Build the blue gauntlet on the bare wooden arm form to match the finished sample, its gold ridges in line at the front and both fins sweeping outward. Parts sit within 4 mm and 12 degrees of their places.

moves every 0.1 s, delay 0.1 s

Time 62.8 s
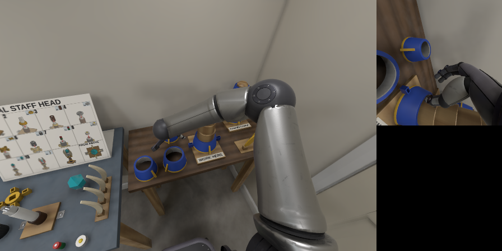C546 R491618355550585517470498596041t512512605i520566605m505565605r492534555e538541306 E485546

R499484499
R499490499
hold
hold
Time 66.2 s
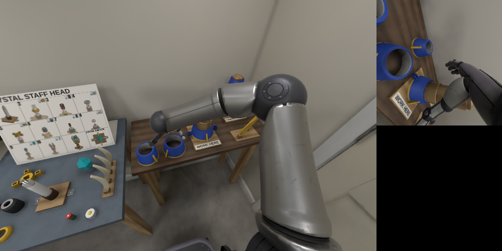C546 R490612355550585517471498596081t508472593i517610590m503611591r489610589e540539304 E485546

Rt497516507
hold
hold
hold
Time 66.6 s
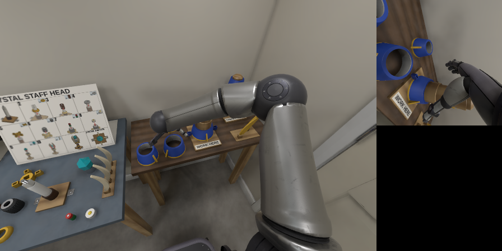C546 R490612355550585517471498596081t502490602i517610590m503611591r489611588e540539304 E485546

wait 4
R499501498499500500500
R498504494496499502500e501499499
R495509488491498504500e501497498
R493513480486497507500e502495497
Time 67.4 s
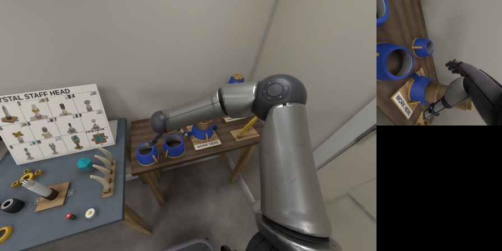C546 R490613354549586515470500595081t502492602i517610590m503611591r489611588e540538304 E485546

R489517473482496510500e503493496
R485518466478496514500e504492494
R480517460475497519500e505491493
R475512456473498524500e506489492
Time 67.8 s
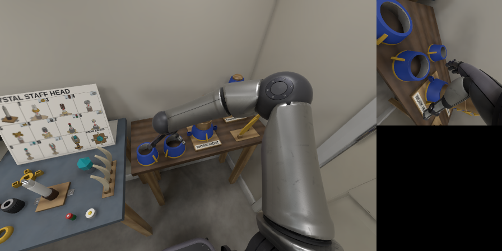C546 R486620344537593497464517592081t502492602i517610589m503611591r489611588e541536302 E485546

R470505455473500529500e507488491
R465496459475503533500e507488490
R461486466478507537500e507488489
R459476477482512540500e508488489
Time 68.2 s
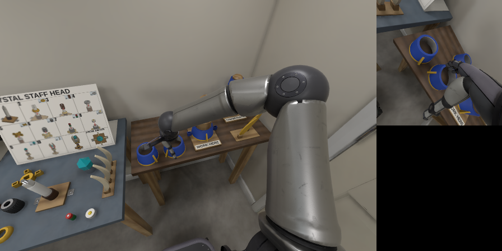C546 R474621328503594467456531584081t502492602i517610589m503611591r489611588e543532299 E485546

R462467491487518542500e509488488
R468460507492523541500
R478456522497528539500
R490455534502532535500e507488487
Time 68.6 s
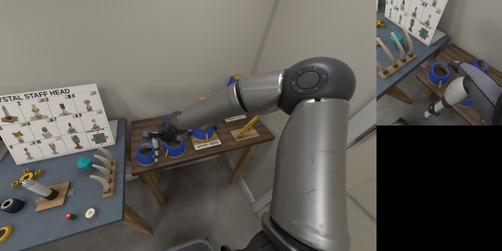C546 R460609326452578460461522589081t502492602i517610589m503611591r489611588e546528295 E485546

R503457542505535531500
R516461548507537525500e506489488
R527467548508537520500e506491489
R534473544508536515500e506493491
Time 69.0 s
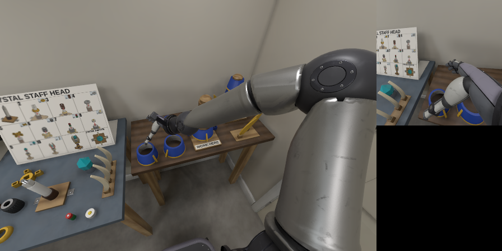C546 R461594342417554492496508600081t502492602i517610589m503611591r489611588e548524291 E485546

R537479537507533510500e504494491
R536484529506528507500
R531488521505523504500e502496494
R524492514504517502500
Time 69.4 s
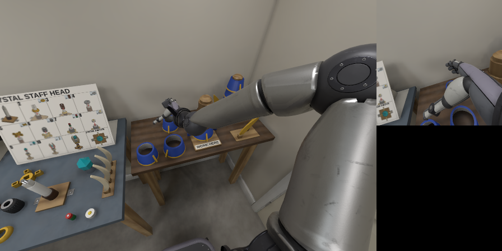C546 R473586356414543529533502595081t502492602i517610589m503611591r489611588e550522288 E485546

R514496507502510501500
R506498503
hold
hold
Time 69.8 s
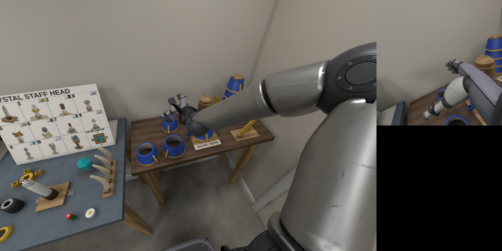C546 R479585359418541540544500590081t502492602i517610589m503611591r489611588e550521287 E485546

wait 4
R498500499
hold
hold
hold
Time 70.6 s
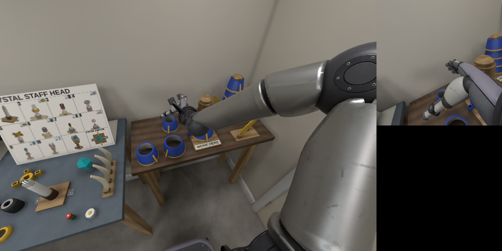C546 R479585359418541540543500590081t502492602i517610589m503611591r489611588e550521287 E485546

R499503497500503500500
R500507494500507500500
R499513490500511500500
R499517487500514500500
R499521485500517500500
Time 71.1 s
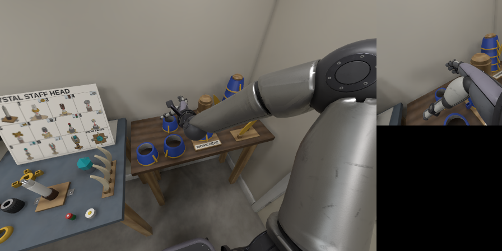C546 R479588357421541547551500586081t502492602i517610589m503611591r489611588e544521288 E485546

R499525484500518500500
R499527485500519500500
R499528486500520499500
R498529488500520499500
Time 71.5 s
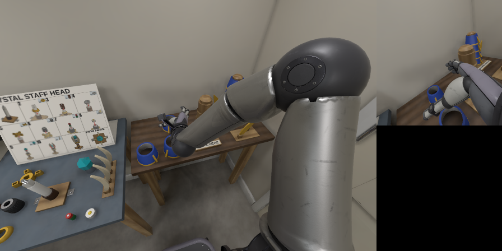C546 R479597352433540563569501573081t502492602i517610589m503611591r489611588e531523291 E485546

R498530489500520500500
R497532491500520500500
R497533493500520500500
R497534494500520500500
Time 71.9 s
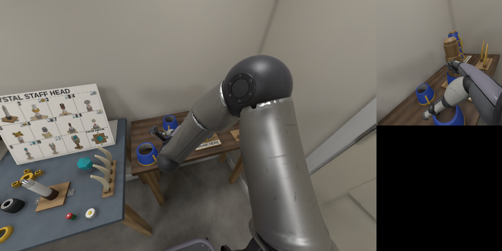C546 R479608350451541577584500554081t502492602i517610589m503611591r489611588e517531297 E485546

R497535495500520500500
R496536496500520500500
R496537496500520500500
R496537496500519500500
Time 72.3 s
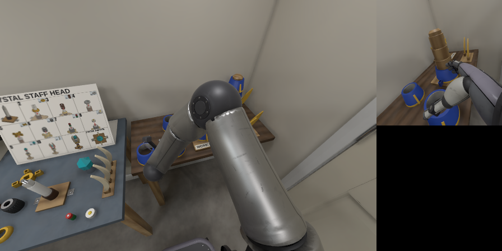C546 R479620348471541587595500532081t502492602i517610589m503611591r489611588e506545301 E485546

R496536497500518500500
R497532498500516500500
R497527498500514500500
R498521498500510500500
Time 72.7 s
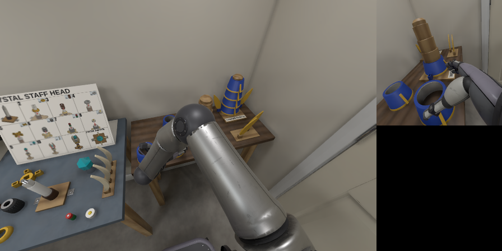C546 R478632348490541591599500511081t502492602i517610589m503611591r489611588e500558303 E485546

R499515498500507500500
R500508499500504500500
hold
hold
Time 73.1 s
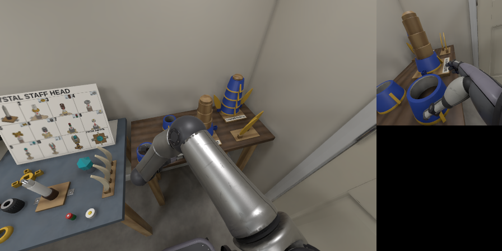C546 R478638348498541591600500502081t502492602i517610589m503611591r489611588e498563303 E485546

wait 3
R500499500
hold
hold
R500502502
R500505504
R500508506
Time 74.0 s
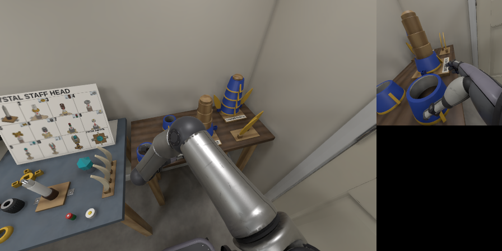C546 R478638348498541591600500502081t502492602i517610589m503611591r489611588e498564303 E485546

R500510508e503513504
R500510510
R501510511e506516506
R500509511
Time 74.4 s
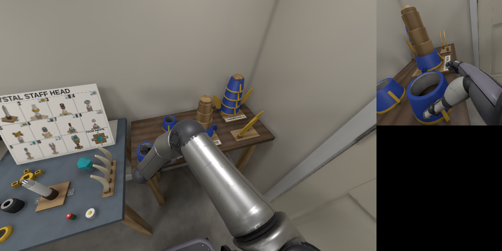C546 R478641351498541591600500502081t502492602i517610589m503611591r489611588e499568304 E485546

R500508510
R499505508
R500503506
hold
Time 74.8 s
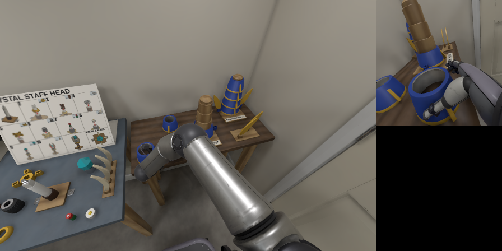C546 R478644355498541591600500502081t502492602i517610589m503611591r489611588e499572305 E485546

R500500501
hold
hold
Rt502512502i502494506m500495507r499494507
Rt503519503m500490507r499486509
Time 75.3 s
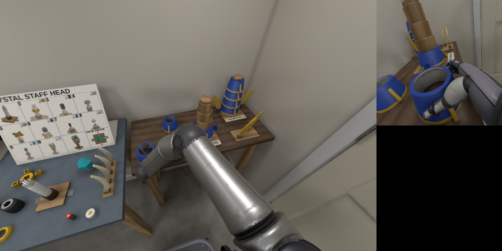C546 R478645356498541591600500502081t502492602i517610590m503611591r489611588e500572305 E485546

Ri501485508m500486507r499483509
Rt500509501i500483508m500483506r500483507
Rt499499499i500483507m499482504r499482506
Ri499483506m499482504r499482505
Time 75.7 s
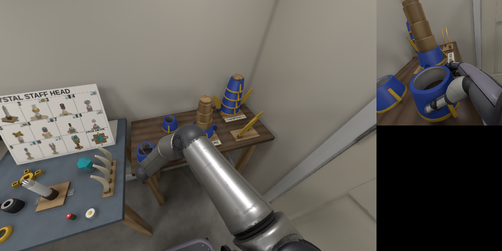C546 R478645356498541591600500502081t503496602i519599597m504600599r489599597e499572305 E485546

Ri499482505m498482503r499482505
Ri498482504m499483502r499482503
Ri498482503m499484502r499482502
Rt500514504i498483502m499485501r500482502
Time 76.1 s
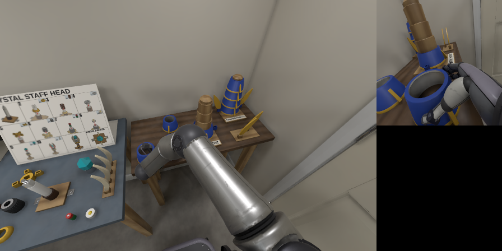C546 R478644356498541591600499502081t503484599i519587602m503587602r488586601e499572305 E485546

hold
hold
hold
hold
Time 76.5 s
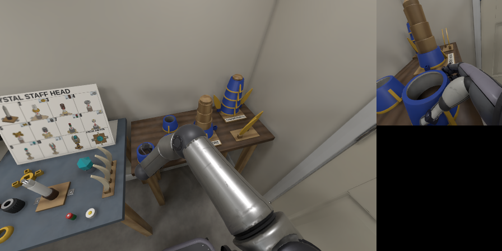C546 R478644356499541591600499502081t504481599i518583603m502584603r488583602e499572305 E485546

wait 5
R499500500
R500499500
R500497500
R500495500
R500494500
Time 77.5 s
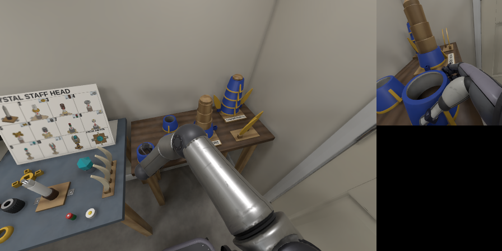C546 R478644356498541591600500502081t505481599i518583603m502583603r487582602e500571305 E485546

R500493499
R500493499
R500494499
R500495499
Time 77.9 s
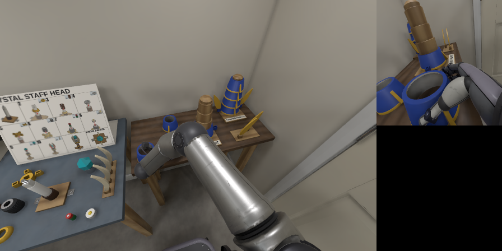C546 R478642356498541591600500502081t505481599i517583603m501583603r487582602e500569305 E485546

R500496499
hold
hold
hold
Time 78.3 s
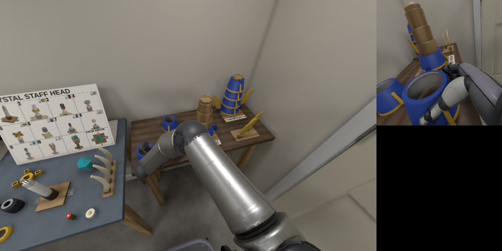C546 R478641355498541591600500502081t505481599i517583603m501583603r487582602e500569305 E485546

R500495499
R500492499501499499500
R500487499501499498500
R501485499501498497500
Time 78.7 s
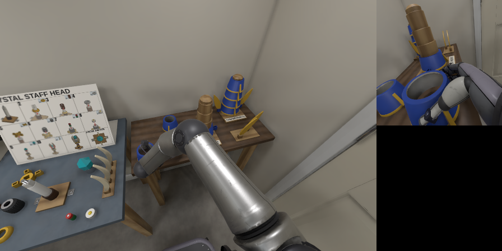C546 R478639355498540591600499503081t505481599i517583603m501583603r487582602e501567305 E485546

R501482500500498497500
R501482500500497498500
R500483500501498498500
R500485499501498498500
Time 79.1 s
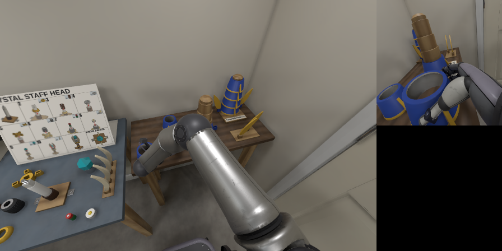C546 R479633356496540591600496506081t505481599i517583603m501583603r487582602e502562305 E485546

R500488499
R500491499500499499500
R500494500
hold
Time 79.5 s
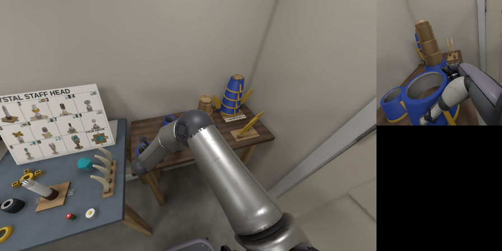C546 R479629356496540592600495507081t505481599i517583603m501583603r487582602e502559305 E485546

hold
hold
R500493499500499500500
R501485499500497500500
R502476499500495500500
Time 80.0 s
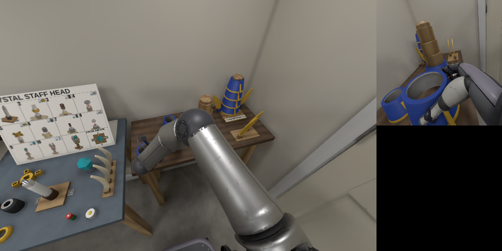C546 R479627356495540591600495508081t505481599i517583603m501583603r487582602e503557304 E485546

R502469500501494500500
R503463502501493500500
R505459503500493500500
R506457504500492500500
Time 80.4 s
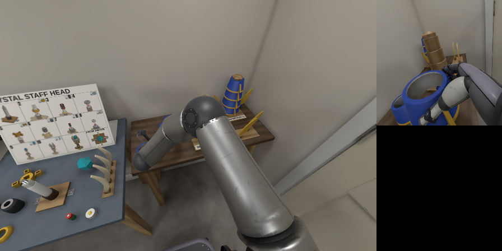C546 R480616356487540591599495516081t505481599i517583603m501583603r487582602e508546303 E485546

R507457504500491500500
R508457505500491500500
R510457505500491500500
R511457506500490500500
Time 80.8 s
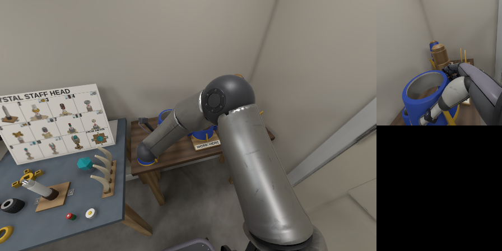C546 R482601358477540589596495527081t505481599i517583603m501583603r487582602e518534299 E485546

R513458507501490500500
R515459508501490500500
R517461509500490500500
R520463511500489500500
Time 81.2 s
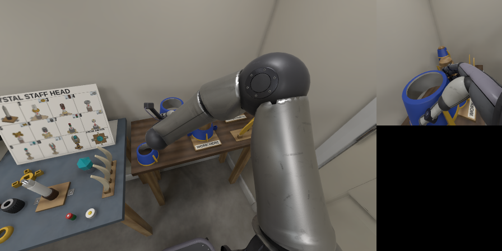C546 R487587361467540585592495539074t504490602i517576603m502577603r488575603e531525293 E485546

R523466513500488500500
R528472516500487500500
R532479518500487500500
R536487519500487500500
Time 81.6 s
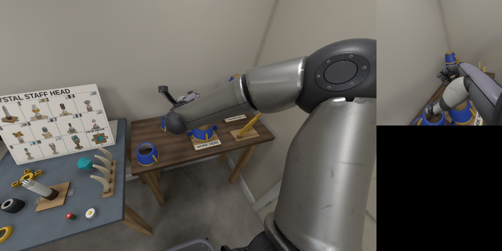C546 R496576367454540579585495552061t503499603i517571604m502573603r488569603e548521288 E485546

R538492520500488500500
R539495520500489500500
R538496520501489500500
R538497520501489500500
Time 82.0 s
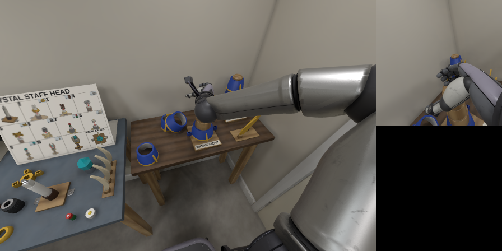C546 R509574373443540572577495564061t503499603i517571604m502573603r488569603e564525284 E485546

R537500520500490500500
R534509518500492499500
R528520515500494499500
R517529509500496500500
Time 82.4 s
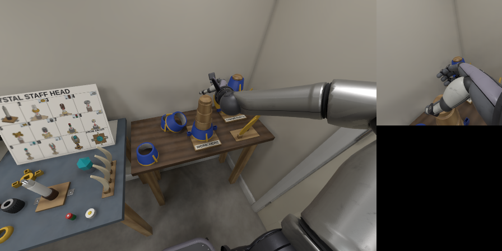C546 R521577380436540565570494572061t503499603i517571604m502573603r488569603e575532282 E485546

R507534504
R501533500
R499529499
R499522499
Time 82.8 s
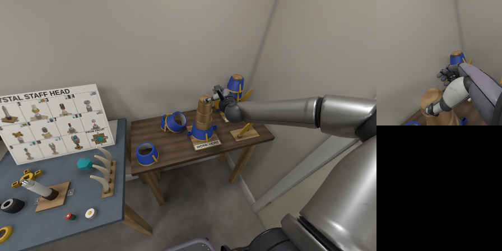C546 R523589381434540564568495573060t503499603i517571604m502573603r488569603e579540286 E485546

R499516499
R499509499
hold
hold
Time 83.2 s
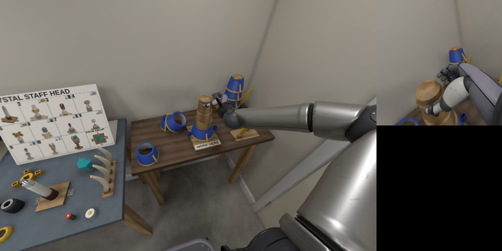C546 R523593381435540564568495573061t503498603i517571604m502573603r488569603e579543288 E485546

Rt498505499
Rt497506499
R500498499t507503502i501508502m502506503r501510499
R502494498t513490501i501517501m502515502r501519499
R505488496t515486500i501516500r501517500
R507479491t508489499m500511500
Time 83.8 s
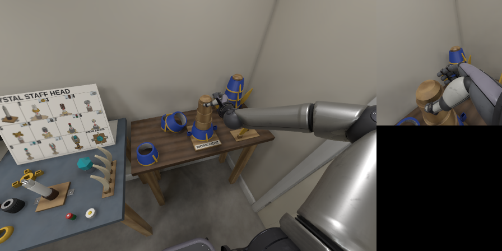C546 R523592380434540564568495573074t510497604i518583605m503582605r489582602e580542286 E485546

R506472487t501496499i500503499r500505500
R499469486497500499500t498500500
R489469488494501498500
R475475488492501498500
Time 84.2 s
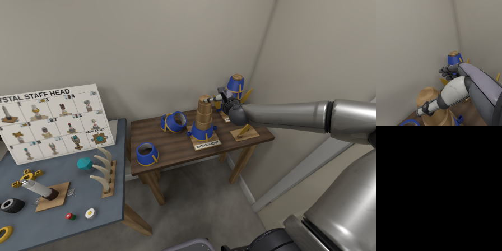C546 R525584377435540564568495573081t514489603i518588604m503590605r489590602e581538281 E485546

R464483488491502498500t499500500e462464495
R458492488489502498500
R457498490488502498500
R456504492488501498500
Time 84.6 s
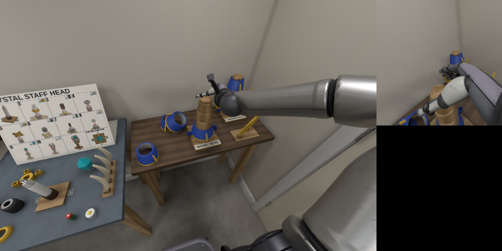C546 R513577373437550560570503571081t513489603i518589604m503590605r489590602e565522279 E485546

R457509494488501497500
R459514496489501497500
R462516498490501498500
R468518499492501499500
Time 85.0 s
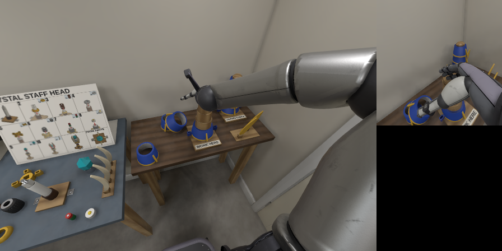C546 R499581371440559553571511569081t513489603i518589604m503590605r489590602e548517282 E485546

R474516500493501499500
R482513500495501499500
R487510500496500499500
R492506499
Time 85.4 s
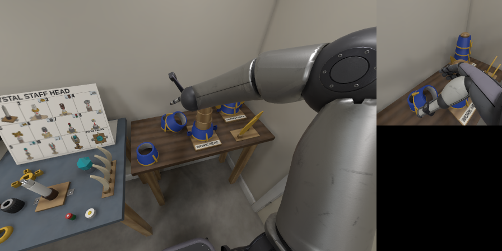C546 R491587371441564549572515567081t513489603i518589604m503590605r489590602e541518285 E485546

R496502499499500500500
hold
hold
hold
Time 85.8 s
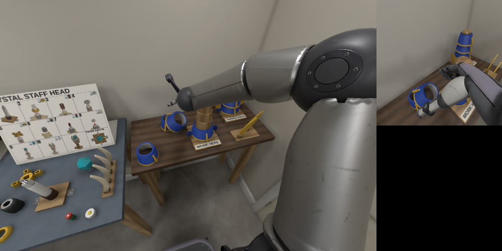C546 R489588371441565548572516567081t513489603i518589604m503590605r489590602e540518286 E485546

Rr500499500
Ri501500500m501500500r500482501
Rm502500500r501455489
Ri502501500r502447463
Rr502464455
Ri501500500r501488468
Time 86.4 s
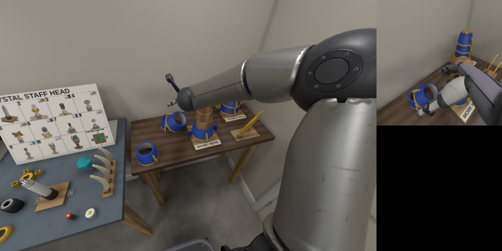C546 R489588371441565548572516567081t513489603i519590604m505590605r491538581e540518286 E485546

Rr501498487
Rr501499495
Rr500500496
hold
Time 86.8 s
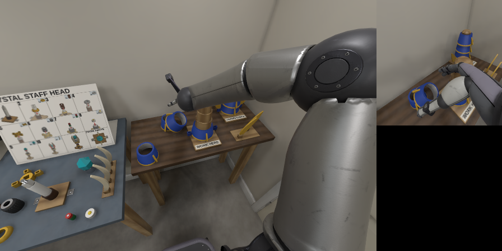C546 R489588371441565548572516567081t513489603i520589604m505590605r492533558e540518286 E485546

hold
R498506502499500500500t500506501i500496501m500497500
R497512504498500499500t500516501i500485501m500489500
R495521507496501499500t500516501i500485501m500487500
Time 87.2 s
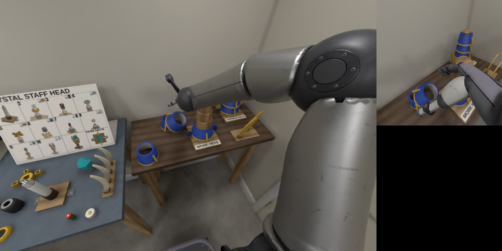C546 R489590372441566547572517567077t513495604i520584605m505586605r491534556e539519287 E485546

R494526509495501499500t500513500i500488500m500488500
R493532511493501499500t500513500i500488500m500488500
R493535513492501499500t500508500i500489500m500488500
R493537513492501498500t500508500i500495500m500488500
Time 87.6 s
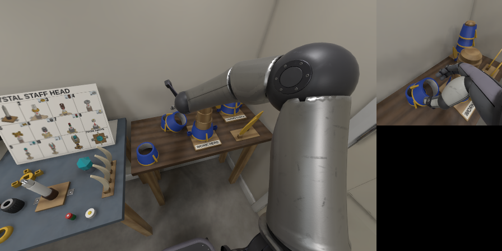C546 R487601376442570542573521565044t513512604i520567605m505570605r491534556e535525294 E485546

R492537513493501498500i500496500m500495500
R492536513493501498500t500499500i500499500m501500500
R492534512493501499500t500510498i500493499m500497499r500500499
R493530511494501499500t500501500i500499500m500498500r501500500
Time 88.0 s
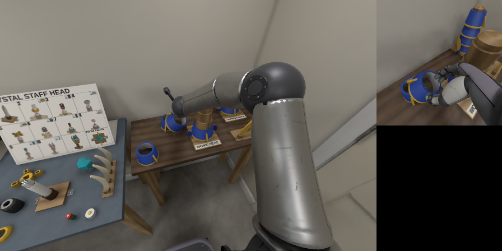C546 R485614380444575536575526562036t513516604i520563605m505565605r491534556e531534301 E485546

R494525509495501499500t501511498i499495499m500494499r500500499
R496519506496500499500t500497501i500502501m500500501r500499500
R497514504497500499500
R498508502
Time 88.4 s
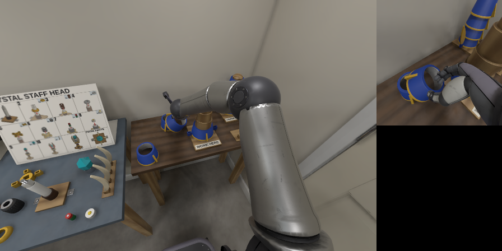C546 R483621383445577533575528560028t513520604i519561605m505562605r491534555e529540305 E485546

Ri500501500
hold
Rt500499500
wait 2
R498501500
R497504501
